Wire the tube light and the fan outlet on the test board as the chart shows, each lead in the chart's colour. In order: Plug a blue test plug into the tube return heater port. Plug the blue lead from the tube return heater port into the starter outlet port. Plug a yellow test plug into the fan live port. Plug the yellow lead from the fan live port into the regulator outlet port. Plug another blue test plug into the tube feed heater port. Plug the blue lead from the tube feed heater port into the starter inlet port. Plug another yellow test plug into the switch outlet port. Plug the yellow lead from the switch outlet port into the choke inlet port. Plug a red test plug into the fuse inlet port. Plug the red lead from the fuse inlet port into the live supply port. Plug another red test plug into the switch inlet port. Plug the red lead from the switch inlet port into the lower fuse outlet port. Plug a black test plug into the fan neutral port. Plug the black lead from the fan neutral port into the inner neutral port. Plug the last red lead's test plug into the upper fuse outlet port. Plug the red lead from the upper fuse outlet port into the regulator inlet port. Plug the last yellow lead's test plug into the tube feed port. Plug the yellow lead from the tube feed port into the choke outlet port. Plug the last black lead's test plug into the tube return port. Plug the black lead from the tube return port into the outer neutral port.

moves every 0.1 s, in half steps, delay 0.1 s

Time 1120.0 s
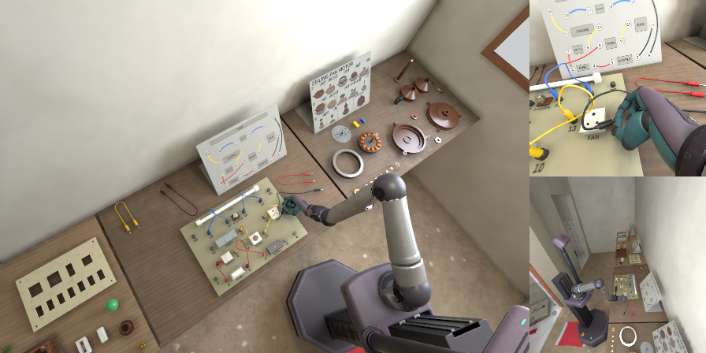C566 R546823351432572484477501597000t517542605i519551607m507545563r490543556l478542551e613704333

hold
hold
hold
hold
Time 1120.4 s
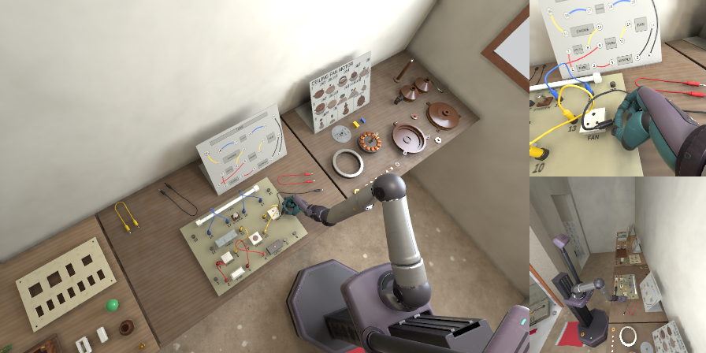C566 R546823351432572484477501597000t517542605i519551607m507545563r490543556l478542551e613704333

hold
hold
hold
hold
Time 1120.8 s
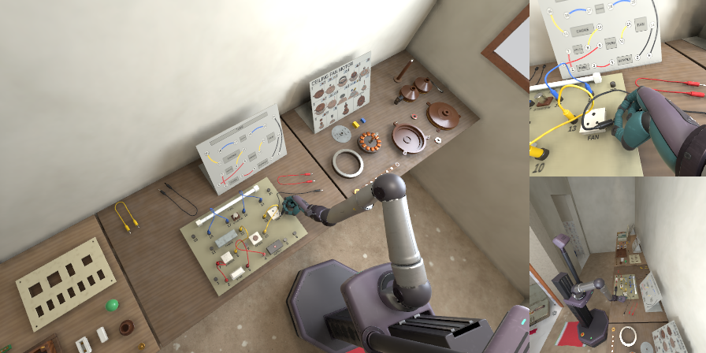C566 R546823351432572484477501597000t517542605i519551607m507545563r490543556l478542551e613704333

hold
hold
hold
hold
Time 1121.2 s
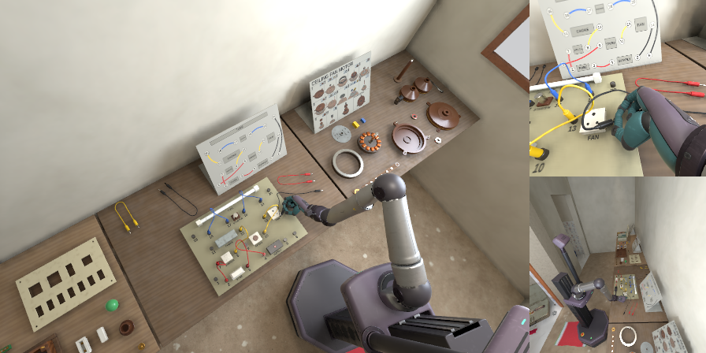C566 R546823351432572484477501597000t517542605i519551607m507545563r490543556l478542551e613704333

hold
hold
hold
hold
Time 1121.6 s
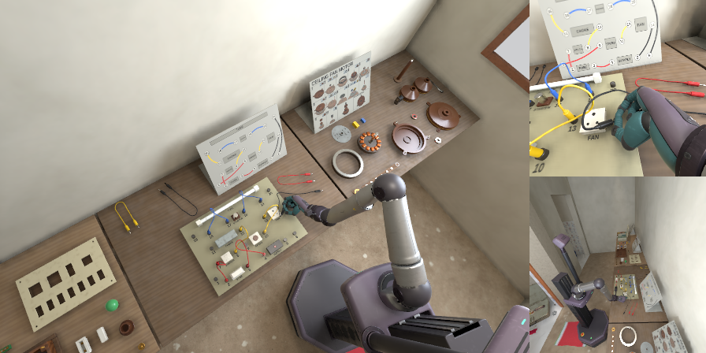C566 R546823351432572484477501597000t517542605i519551607m507545563r490543556l478542551e613704333

hold
hold
hold
hold
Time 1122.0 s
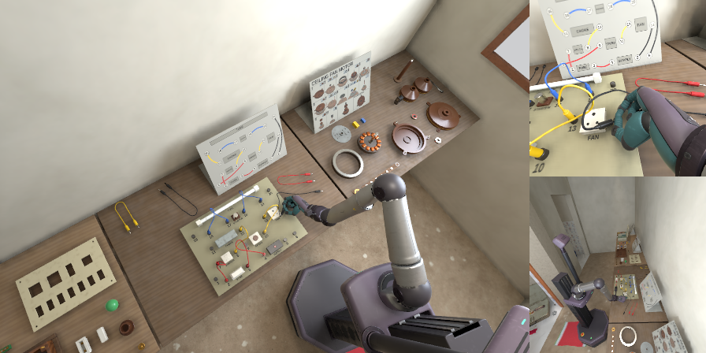C566 R546823351432572484477501597000t517542605i519551607m507545563r490543556l478542551e613704333

hold
hold
hold
hold
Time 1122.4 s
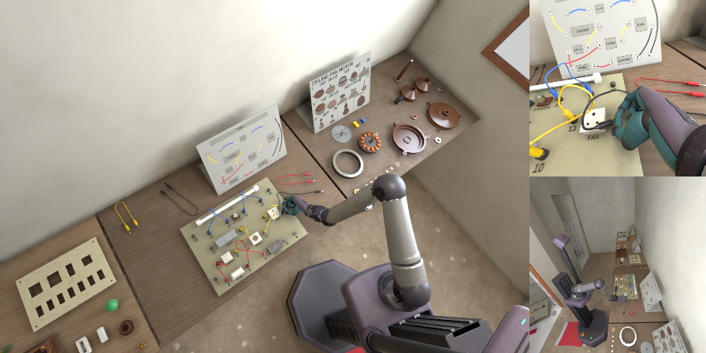C566 R546823351432572484477501597000t517542605i519551607m507545563r490543556l478542551e613704333

hold
hold
hold
hold
